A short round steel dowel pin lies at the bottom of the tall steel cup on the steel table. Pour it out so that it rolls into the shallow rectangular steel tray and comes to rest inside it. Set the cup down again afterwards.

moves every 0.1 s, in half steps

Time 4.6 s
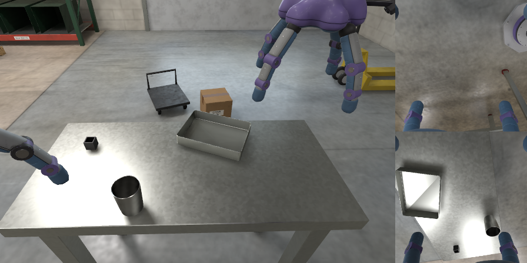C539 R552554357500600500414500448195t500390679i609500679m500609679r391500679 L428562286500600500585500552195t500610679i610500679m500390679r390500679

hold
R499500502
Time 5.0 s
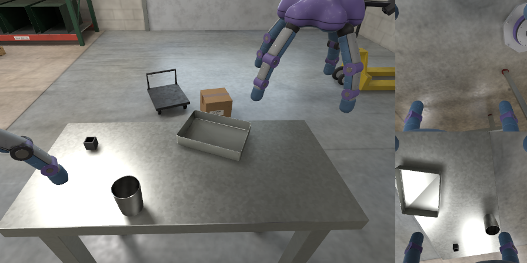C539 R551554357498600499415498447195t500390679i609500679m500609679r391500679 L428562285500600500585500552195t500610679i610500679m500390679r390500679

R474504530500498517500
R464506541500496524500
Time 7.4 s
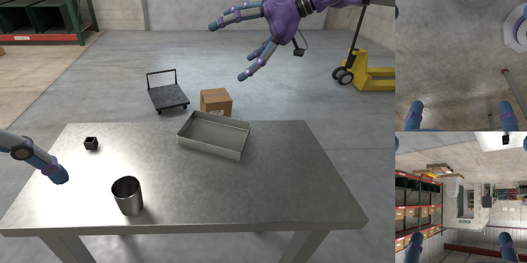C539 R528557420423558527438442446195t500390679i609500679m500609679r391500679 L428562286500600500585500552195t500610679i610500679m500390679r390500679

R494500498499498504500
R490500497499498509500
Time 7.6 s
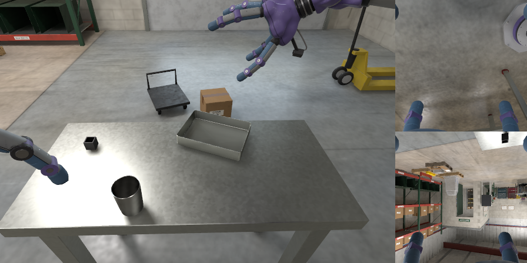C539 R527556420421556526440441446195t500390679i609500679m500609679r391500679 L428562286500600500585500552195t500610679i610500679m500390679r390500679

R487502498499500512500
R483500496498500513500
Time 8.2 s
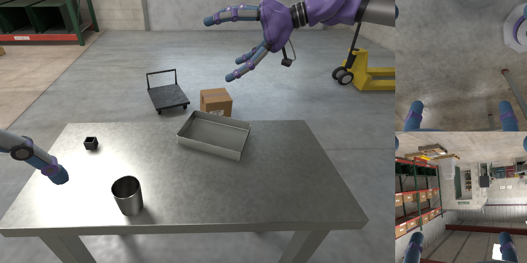C539 R521556418413543525451431447195t500390679i609500679m500609679r391500679 L428562286500600500585500552195t500610679i610500679m500390679r390500679

R478500499497502522500
R477500501494502525500
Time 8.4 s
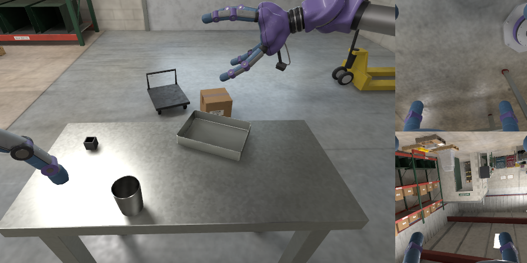C539 R518556418410535525457426449195t500390679i609500679m500609679r391500679 L428562286500600500585500552195t500610679i610500679m500390679r390500679

R478500504496504527500
R478502507495508528500
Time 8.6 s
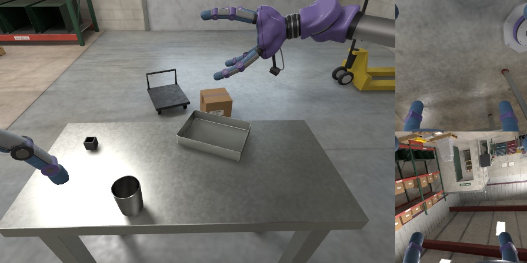C539 R516556419407527526464421451195t500390679i609500679m500609679r391500679 L428562286500600500585500552195t500610679i610500679m500390679r390500679

R480502508495510528500
R481504509493510527500
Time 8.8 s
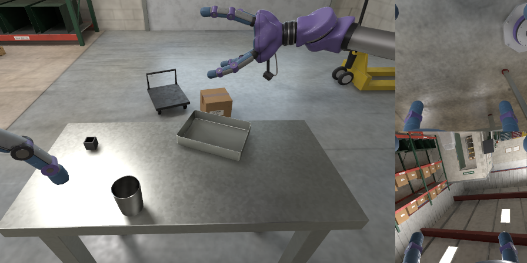C539 R514555420406518528470417454195t500390679i609500679m500609679r391500679 L428562286500600500585500552195t500610679i610500679m500390679r390500679

R482508512492512529500
R484514513490514527500
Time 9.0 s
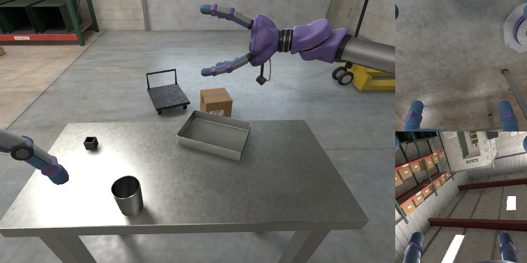C539 R512556421406509532477412458195t500390679i609500679m500609679r391500679 L428562286500600500585500552195t500610679i610500679m500390679r390500679

R487520515489516526500
R487524518488520528500
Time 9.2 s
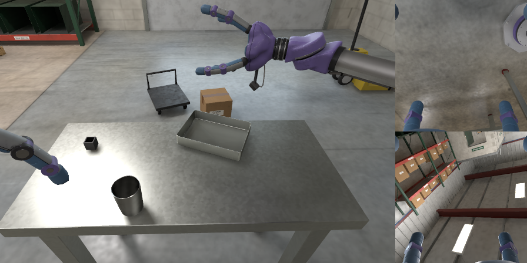C539 R511558423407502538483409463195t500390679i609500679m500609679r391500679 L428562286500600500585500552195t500610679i610500679m500390679r390500679

R487532518484522526500
R488542516482522522500
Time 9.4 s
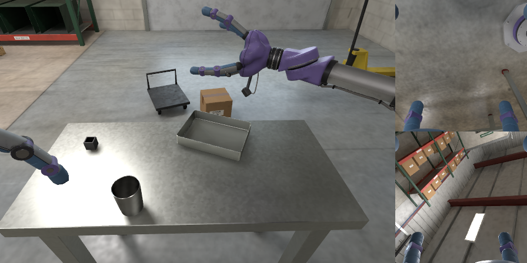C539 R509561425411496545489405470195t500390679i609500679m500609679r391500679 L428562286500600500585500552195t500610679i610500679m500390679r390500679

R488550516481522521500
R486562512479522519500
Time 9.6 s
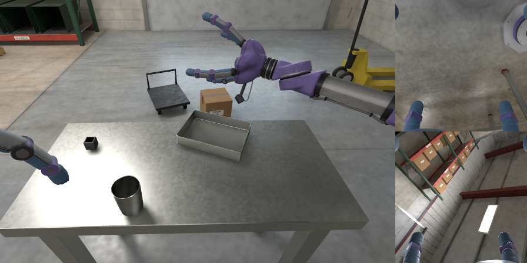C539 R509567427415493552494403477195t500390679i609500679m500609679r391500679 L428562286500600500585500552195t500610679i610500679m500390679r390500679

R483570507475522514500
R479582502470522511500
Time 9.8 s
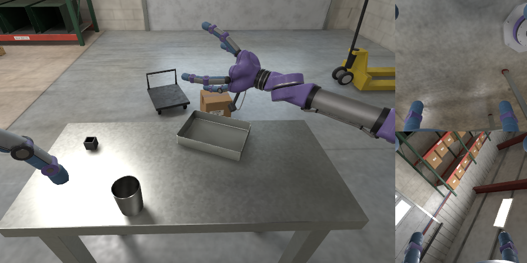C539 R507575428420494559497401487195t500390679i609500679m500609679r391500679 L428562286500600500585500552195t500610679i610500679m500390679r390500679

R476594495467522508500
R473606490463524503500
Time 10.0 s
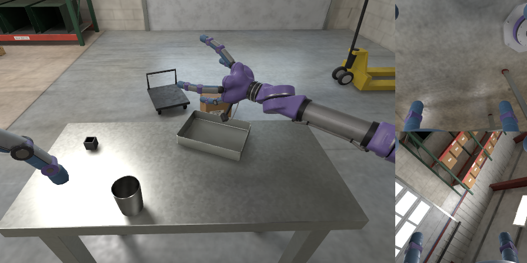C539 R504586428425500566500400500195t500390679i609500679m500609679r391500679 L428562286500600500585500552195t500610679i610500679m500390679r390500679

R475602487461524499500
R482588487463522493500
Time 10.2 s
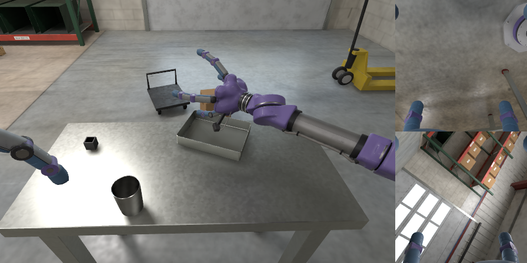C539 R502597427431510571500401514195t500390679i609500679m500609679r391500679 L428562286500600500585500552195t500610679i610500679m500390679r390500679

R491572489467520491500
R493556490470520491500
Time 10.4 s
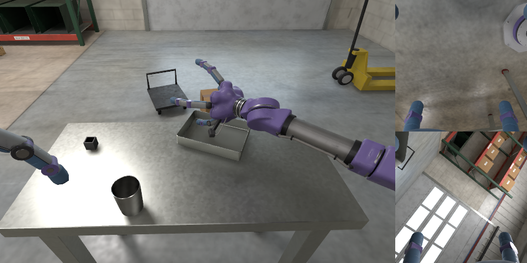C539 R501605426436521574499403526195t500390679i609500679m500609679r391500679 L428562286500600500585500552195t500610679i610500679m500390679r390500679

R493542490471518489500
R489528487473516490500
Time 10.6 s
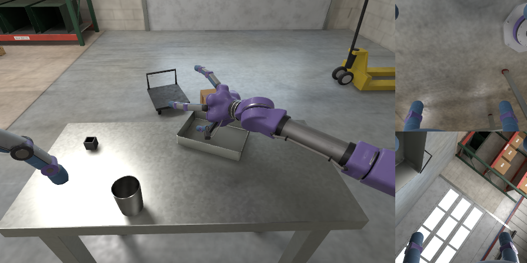C539 R501609425442531575497407536195t500390679i609500679m500609679r391500679 L428562286500600500585500552195t500610679i610500679m500390679r390500679

R486518485473514490500
R481512479473512490500
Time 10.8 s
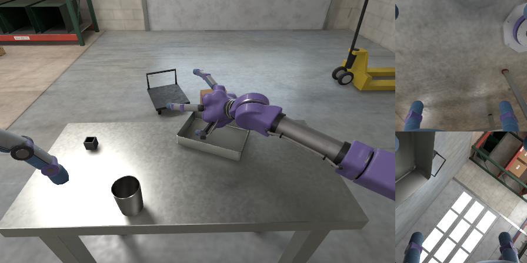C539 R499611423447540575497411545195t500390679i609500679m500609679r391500679 L428562286500600500585500552195t500610679i610500679m500390679r390500679

R476506475474508489500
R475504470474506489500
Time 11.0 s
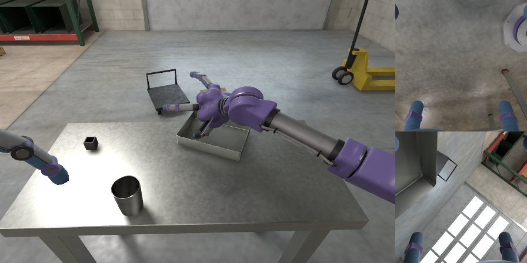C539 R497612420450549572495416553195t500390679i609500679m500609679r391500679 L428562286500600500585500552195t500610679i610500679m500390679r390500679

R474500464476504488500
R475498460476502488500
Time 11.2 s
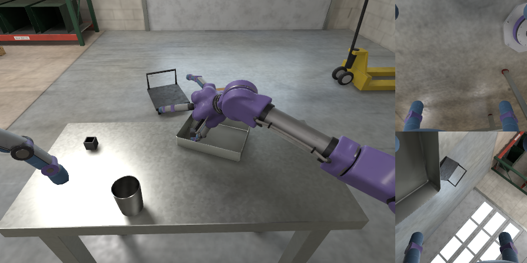C539 R494612416453556568492421560195t500391679i609500679m500609679r391500679 L428562286500600500585500552195t500610679i610500679m500390679r390500679

R472496456475498487500
R474492454476496488500
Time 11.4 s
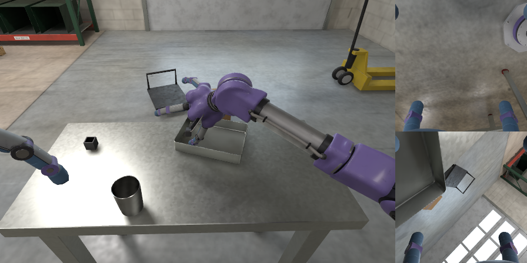C539 R491612411455564562488427567195t500391679i609500679m500609679r391500679 L428562286500600500585500552195t500610679i610500679m500390679r390500679

R475490453478496489500
R476488451479494488500
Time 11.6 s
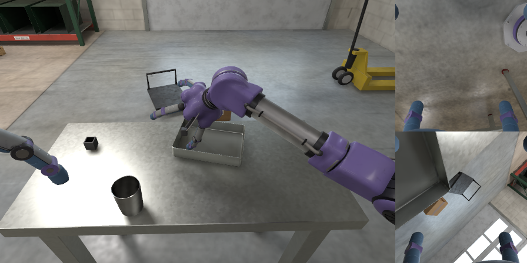C539 R489611405457570557484432572195t500391679i609500679m500609679r391500679 L428562286500600500585500552195t500610679i610500679m500390679r390500679

R475486448479490488500
R473486444479488488500
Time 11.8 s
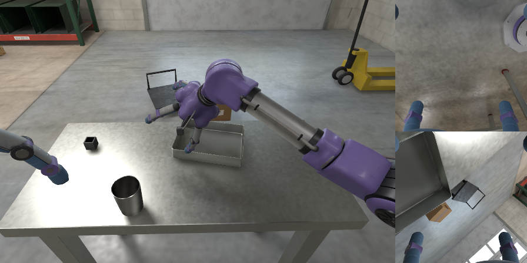C539 R486610399458576549478439576195t500391679i609500679m500609679r391500679 L428562286500600500585500552195t500610679i610500679m500390679r390500679

R473486441481488489500
R469488436483484490500
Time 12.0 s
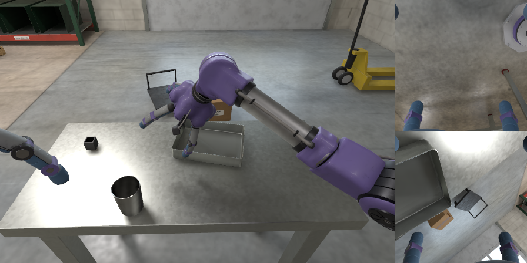C539 R483609392459581542473445579195t500390679i609500679m500609679r391500679 L428562286500600500585500552195t500610679i610500679m500390679r390500679

R467492430483480490500
R463490425483478490500
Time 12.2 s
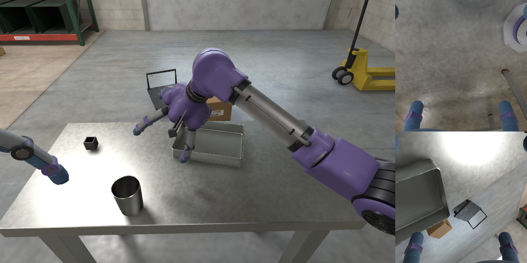C539 R479608384458584534465450579195t500390679i609500679m500609679r391500679 L428562286500600500585500552195t500610679i610500679m500390679r390500679

R461492421481476492500
R461490421483476493500
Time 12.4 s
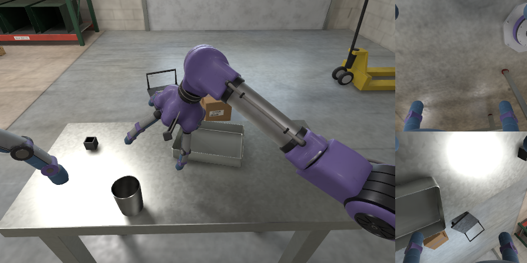C539 R475607376458587525456456579195t500390679i609500679m500609679r391500679 L428562286500600500585500552195t500610679i610500679m500390679r390500679

R464490423485474494500
R466488424486474495500
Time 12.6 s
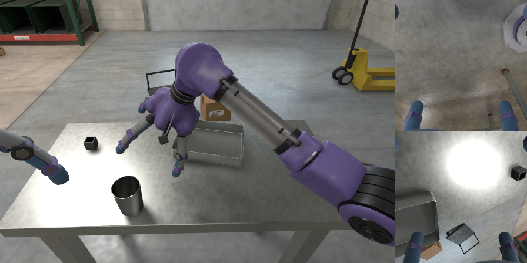C539 R471606367458589517448461576195t500390679i609500679m500609679r391500679 L428562286500600500585500552195t500610679i610500679m500390679r390500679

R468488428488474496500
R470488435490476497500
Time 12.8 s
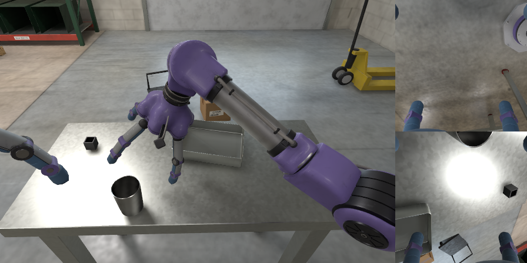C539 R468604359458590510441464572195t500390679i609500679m500609679r391500679 L428562286500600500585500552195t500610679i610500679m500390679r390500679

R473488441490478497500
R478488448491480499500
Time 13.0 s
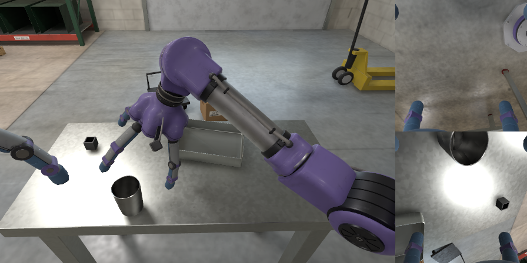C539 R465603353458591503435467568195t500390679i609500679m500609679r391500679 L428562286500600500585500552195t500610679i610500679m500390679r390500679

R484488454493482500500
R486488461496484499500
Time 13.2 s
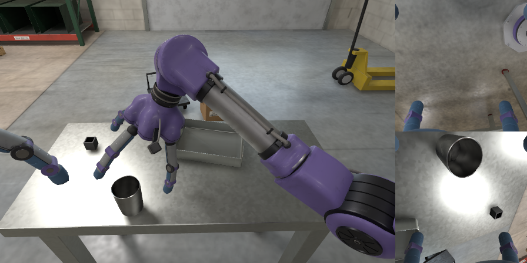C539 R463602348458591499431468565195t500390679i609500679m500609679r391500679 L428562286500600500585500552195t500610679i610500679m500390679r390500679

R486490468496486499500
R489492475496490499500
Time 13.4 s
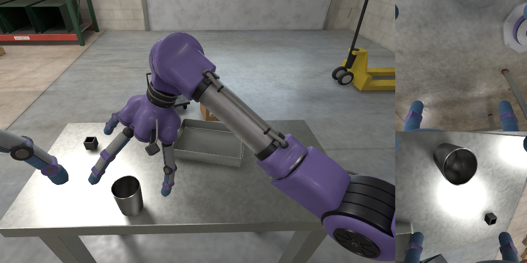C539 R462601345458591496428469562195t500390679i609500679m500609679r391500679 L428562286500600500585500552195t500610679i610500679m500390679r390500679

R494494484496492499500
R496496488
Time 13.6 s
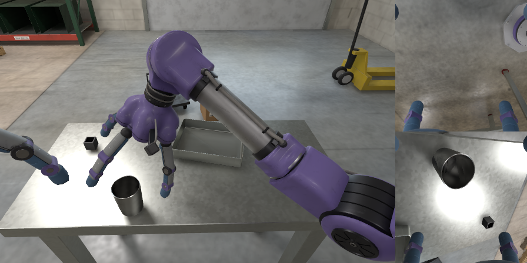C539 R461600343458591494426470560195t500390679i609500679m500609679r391500679 L428562286500600500585500552195t500610679i610500679m500390679r390500679

R497498493500498500500
hold
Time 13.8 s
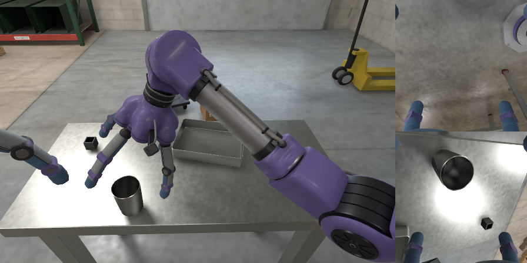C539 R461600342458591494426470560195t500390679i609500679m500609679r391500679 L428562286500600500585500552195t500610679i610500679m500390679r390500679

hold
hold
R491514499t500511500i490500500m500490500r510500500
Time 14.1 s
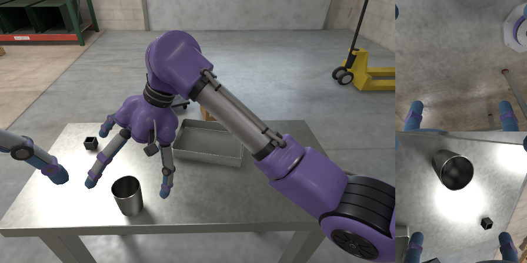C539 R461600342458591494426470560195t500390679i609500679m500609679r391500679 L428562286500600500585500552195t500610679i610500679m500390679r390500679

R481530496t500512500i488500500m500488500r512500500
R470554494t500510500i489500500m500489500r511500500
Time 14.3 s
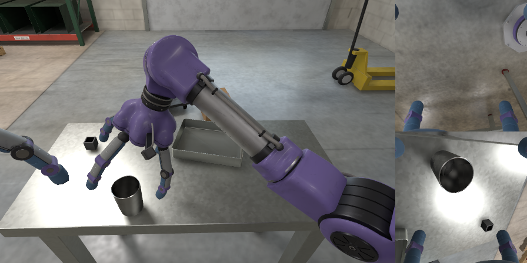C539 R459603342458591493426470560181t500400679i601500679m500601679r399500679 L428562286500600500585500552195t500610679i610500679m500390679r390500679

R467570494500500500500t500506499i490500499m500490499r510500499
R473584493t500505500i489500500m500489500r511500500
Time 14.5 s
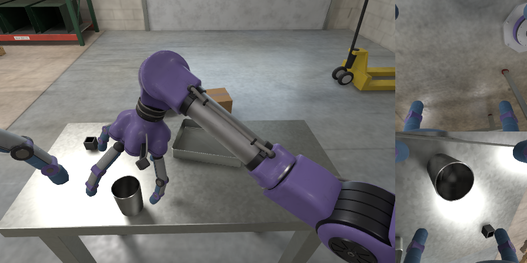C539 R455610341459591493425471560171t500404679i595500679m500595679r405500679 L428562286500600500585500552195t500610679i610500679m500390679r390500679

R482588494t500505500i489500500m500489500r511500500
R491582496t500507500i488500500m500488500r512500500
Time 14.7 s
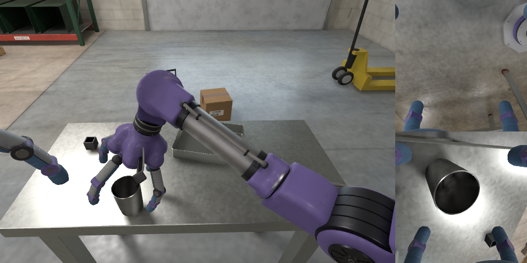C539 R453620341459591493425471560161t500407679i588500679m500588679r412500679 L428562286500600500585500552195t500610679i610500679m500390679r390500679

R498570499t500508500i489500500m500488500r511500500
R502550501t500508500i488500500m500488500r512500500
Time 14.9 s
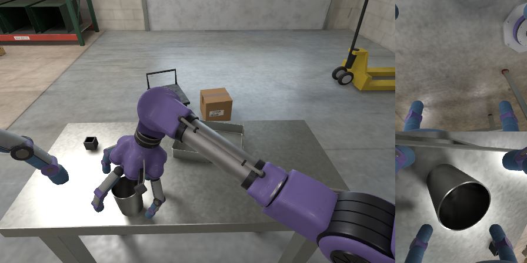C539 R453627341459591493425471560148t500413679i580500679m500580679r420500679 L428562286500600500585500552195t500610679i610500679m500390679r390500679

R502532501t500508500i488500500m500488500r512500500
R500514500t500509500i488500500m500488500r512500500
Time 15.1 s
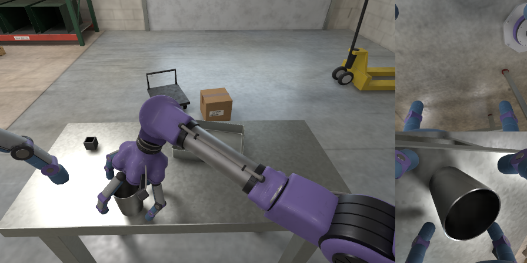C539 R453631341458591493426470560136t500417679i573500679m500573679r427500679 L428562286500600500585500552195t500610679i610500679m500390679r390500679

Rt500509500i488500500m500488500r512500500
Rt500510500i488500500m500489500r511500500
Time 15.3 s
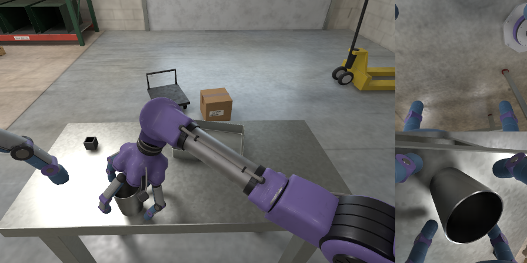C539 R453631341458591493426470560122t500424679i566500679m500566679r434500679 L428562286500600500585500552195t500610679i610500679m500390679r390500679

Rt500503500i495500500m500495500r505500500
Rt500504500i495500500m500495500r505500500
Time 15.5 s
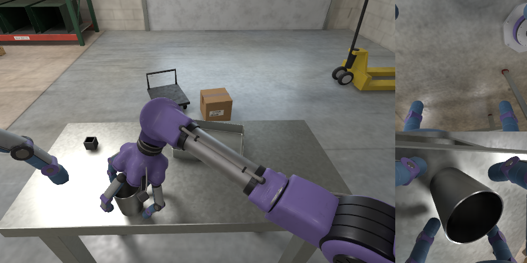C539 R453631341458591493426470560113t500428679i560500679m500560679r439500679 L428562286500600500585500552195t500610679i610500679m500390679r390500679

Rt500505500i495500500m500495500r505500500
Ri495500500m500495500r505500500
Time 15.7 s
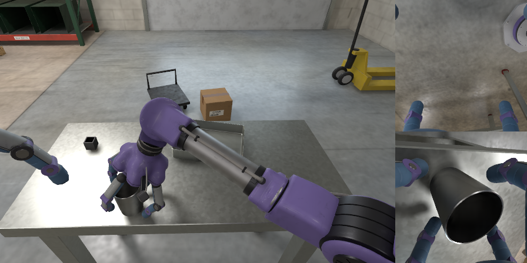C539 R453631341458591493426470560106t500432679i557500679m500557679r442500679 L428562286500600500585500552195t500610679i610500679m500390679r390500679

Rt500505500i495500500m500495500r505500500
Rt500505500i495500500m500495500r505500500
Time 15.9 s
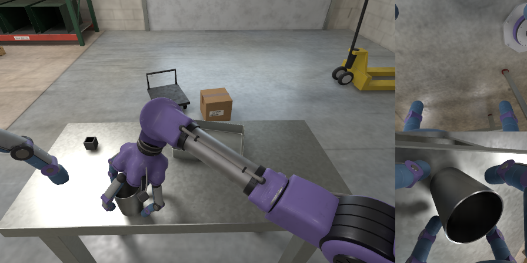C539 R453631341458591493426470560101t500434679i554500679m500554679r445500679 L428562286500600500585500552195t500610679i610500679m500390679r390500679

Rt500505500i495500500m500495500r505500500
Rt500505500i495500500m500495500r505500500
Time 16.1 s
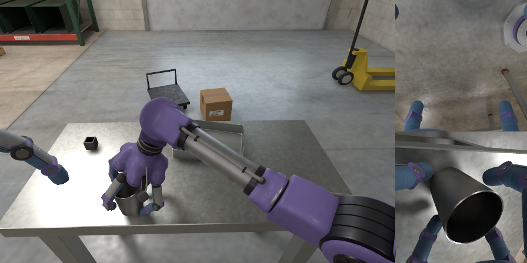C539 R453631341458591493426470560094t500437679i551500679m500551679r448500679 L428562286500600500585500552195t500610679i610500679m500390679r390500679

Rt500505500i495500500m500495500r505500500
Rt500505500i495500500m500495500r505500500
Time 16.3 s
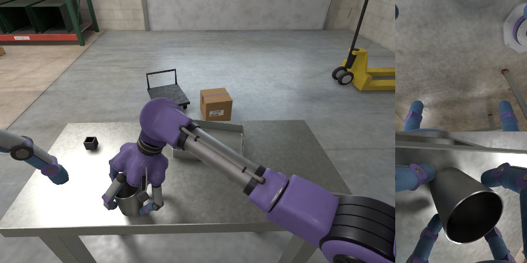C539 R453631341458591493426470560088t500441679i549500679m500548679r451500679 L428562286500600500585500552195t500610679i610500679m500390679r390500679

Rt500505500i495500500m500495500r505500500
Rt500505500i499500500m500495500r505500500
